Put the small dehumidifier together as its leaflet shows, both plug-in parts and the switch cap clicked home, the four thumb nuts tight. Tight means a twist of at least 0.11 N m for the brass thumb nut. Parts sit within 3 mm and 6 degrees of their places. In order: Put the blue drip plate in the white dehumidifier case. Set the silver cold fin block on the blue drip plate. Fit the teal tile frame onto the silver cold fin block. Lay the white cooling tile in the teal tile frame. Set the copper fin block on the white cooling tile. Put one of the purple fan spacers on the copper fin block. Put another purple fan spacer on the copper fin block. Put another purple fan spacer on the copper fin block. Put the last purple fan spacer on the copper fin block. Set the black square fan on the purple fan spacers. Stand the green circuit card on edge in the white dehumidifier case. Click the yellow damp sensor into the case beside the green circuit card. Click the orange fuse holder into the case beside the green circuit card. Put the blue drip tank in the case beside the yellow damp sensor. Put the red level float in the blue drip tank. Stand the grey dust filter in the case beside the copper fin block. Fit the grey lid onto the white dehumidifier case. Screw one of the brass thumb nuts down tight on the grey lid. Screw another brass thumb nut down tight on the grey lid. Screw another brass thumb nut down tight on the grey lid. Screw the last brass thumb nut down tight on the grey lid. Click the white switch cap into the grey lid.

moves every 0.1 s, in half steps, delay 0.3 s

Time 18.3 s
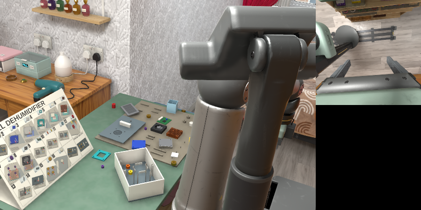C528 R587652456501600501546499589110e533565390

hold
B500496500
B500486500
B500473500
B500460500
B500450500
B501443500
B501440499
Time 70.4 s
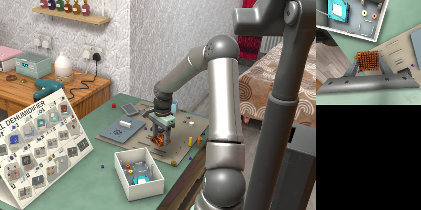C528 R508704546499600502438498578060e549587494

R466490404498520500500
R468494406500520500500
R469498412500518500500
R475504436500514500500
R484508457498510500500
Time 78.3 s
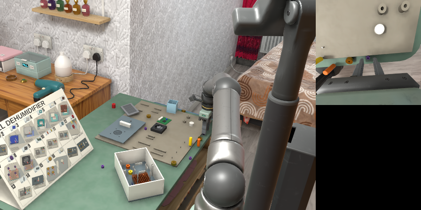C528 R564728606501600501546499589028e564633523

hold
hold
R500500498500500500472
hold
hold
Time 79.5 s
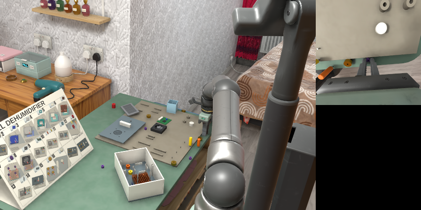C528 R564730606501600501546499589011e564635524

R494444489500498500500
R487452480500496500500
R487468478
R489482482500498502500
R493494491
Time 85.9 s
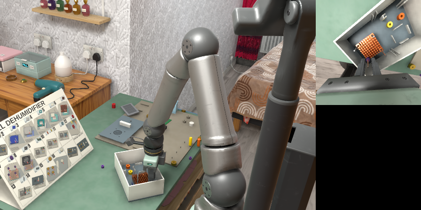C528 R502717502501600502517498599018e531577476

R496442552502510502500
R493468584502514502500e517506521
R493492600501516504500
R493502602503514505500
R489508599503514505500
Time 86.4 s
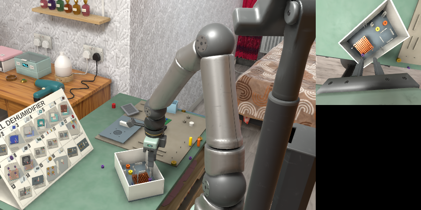C528 R501701510499600503522497597028e539571467

R491512600503516505500
R491514600503516505500
R489512601503514505500
R488512603504514503500
R488514605503516505500
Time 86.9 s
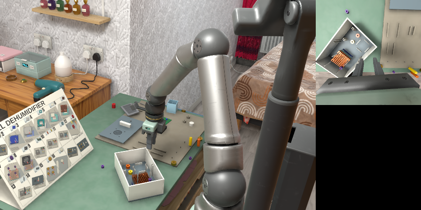C528 R499702539495600505537497593028e539579482

R488514603503516505500
R490512604503514505500
R486508603503514505500
R488510603503514505500
R490512604503514507500
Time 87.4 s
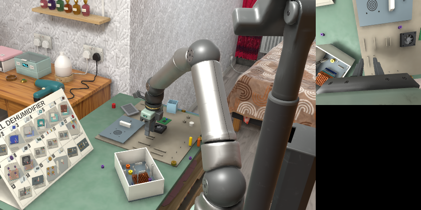C528 R497706568493599508550497587028e537592499

R493514602503516507500
R494520594503514505500
R492526580501512504500
R496528556501510504500
R497526532502506502500
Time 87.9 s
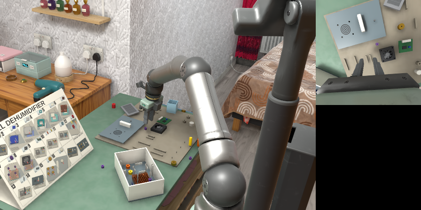C528 R495709596489599511562498579028e534612513

R498518514502504500500
R499514506
hold
hold
hold
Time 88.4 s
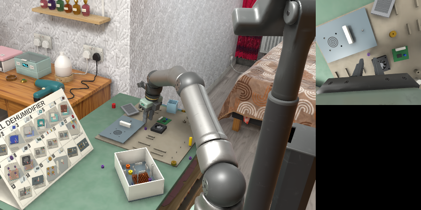C528 R494716607488599512567499574028e531628520

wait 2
R496518501
R493536503
R493544505
R495538505
R495532503
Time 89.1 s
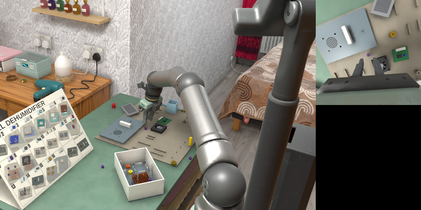C528 R493717608488598513567499574028e531629521

R496522501
R498512502
R500508502
R500506500
hold
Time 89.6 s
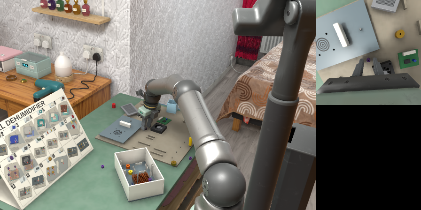C528 R492727609488599512567499574028e530637523

hold
R500500500500500500472
hold
hold
hold
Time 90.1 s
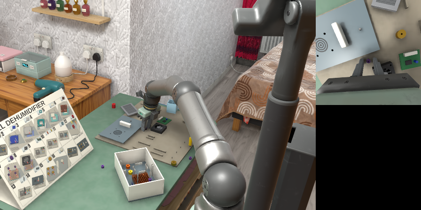C528 R492728609488599513567499574028e529638523

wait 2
R500484500
R500466500
R501446496500498500500
R499436492500494500500
R497442477500490500500
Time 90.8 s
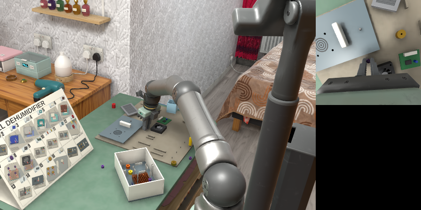C528 R492727609488599513567499574011e529637523

R497454465500488500500
R499470467498490500500
R500484476498492500500
R500496488e511486496
R501498496
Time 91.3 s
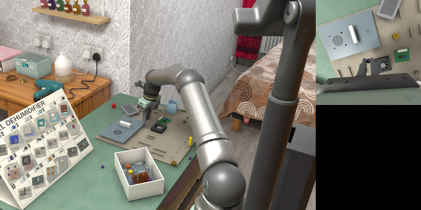C528 R491712604487598512562498578011e531623519

hold
hold
R500494476500494500500
R498488449500488500500
R495484424500484498500
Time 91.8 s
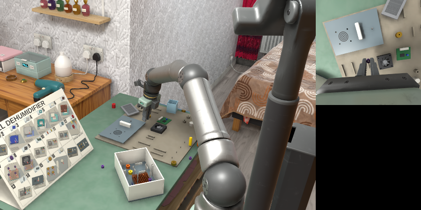C528 R491710601487599511559499581011e533620517

R496488408500478498500
R495488398498476500500
R497490396498476500500
R493492396498476500500
R493492396498476500500
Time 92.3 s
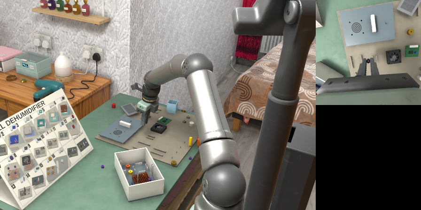C528 R490708585486599510548498587011e536606510

R494492394498476500500
R494492394498476500500
R492490394500476500500
R491490396500476500500
R493492396498476500500
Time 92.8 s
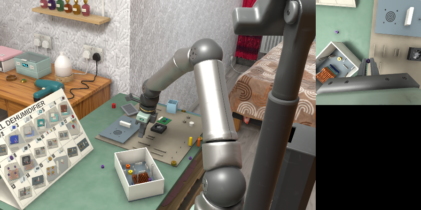C528 R488705556485599506527498596011e539590497

R493494396498478502500
R495496398498478502500
R496498406500480502500
R496504431500484500500
R497508455498488500500
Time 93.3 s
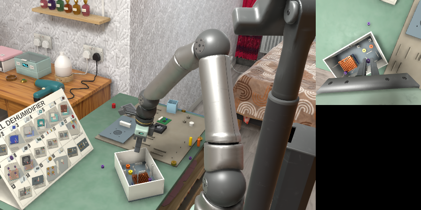C528 R486703526483599502505498600011e540579483

R497510477
R499508492500498502500
R498506498
hold
R500500500
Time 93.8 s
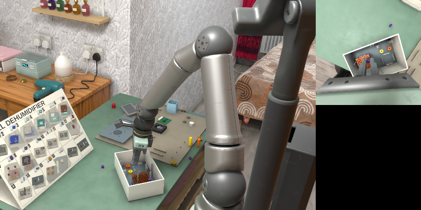C528 R485704509483598500492499600011e540576477

hold
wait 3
R502504498
R502508498500500498500
R502512500
R500518500
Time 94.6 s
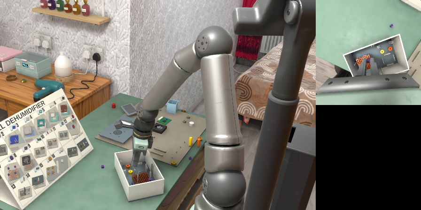C528 R485705509482598500491499600011e540576478

R502530500
R502540500
R502538500
R502528498
R500518498
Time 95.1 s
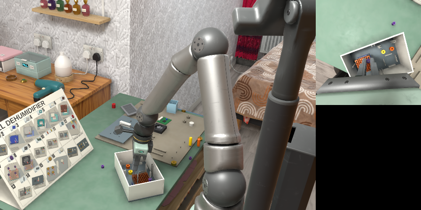C528 R485711509482598500491499600011e538578481

R500512500
hold
hold
hold
hold
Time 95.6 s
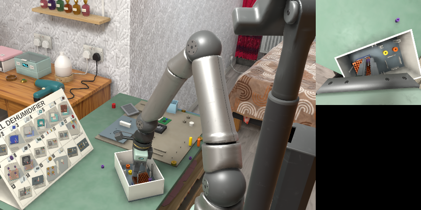C528 R485717509483599500491499600011e535582485

hold
R500500500500500500515
R500500500500500500508
hold
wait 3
R500480500
